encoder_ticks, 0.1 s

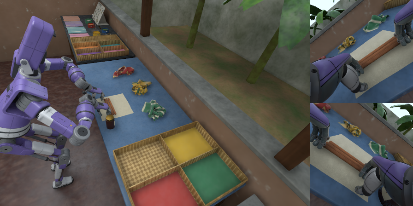R joints 77 42 -71 126 20 -88 74, 471 -95 26, 4 0 -100, 100 -1 4, 30, tips 15 24 124, 21 69 125, 4 69 125, -12 69 122. L joints 93 42 -88 124 25 -83 85, 474 85 26, 3 0 -100, -100 1 -3, 30, tips 15 -25 125, 21 -69 126, 4 -69 125, -13 -70 122. Torso joints 375. Base. Camera 285 -1080 1025, 41 63 -66, 88 -46 11
2928,2527,1242,3477,2278,1051,2892,30,15,24,124,21,69,125,4,69,125,-12,69,122,3108,2529,1042,3463,2334,1102,3015,30,15,-25,125,21,-69,126,4,-69,125,-13,-70,122,375,0,0,2048

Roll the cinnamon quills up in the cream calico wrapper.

2921,2527,1238,3470,2269,1060,2893,30,15,24,124,21,69,125,4,69,125,-12,69,122,3100,2528,1038,3458,2323,1107,3018,30,15,-24,125,21,-69,126,4,-70,125,-13,-70,122,375,0,0,2048
